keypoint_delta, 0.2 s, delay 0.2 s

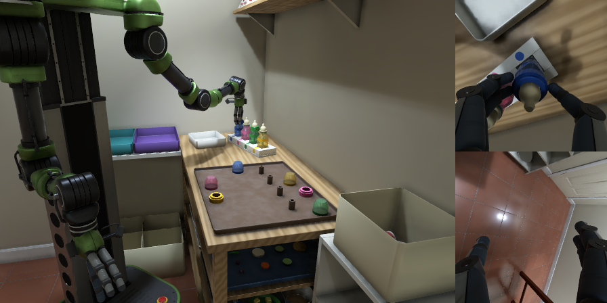R -268 520 554, 46 73 -50, 50 -68 -54, 126, tips 0 -75 146, 12 74 147, -12 74 147. L 71 420 1802, 0 100 -1, 26 1 97, 52, tips 0 35 145, 12 -34 147, -12 -34 147. Base. Camera 1350, 0 32 95, 100 0 0

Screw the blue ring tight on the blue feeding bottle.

R500500500i500500500m500500500 L498500499476500517525501485t500507500i500493500m500493500 B500500500
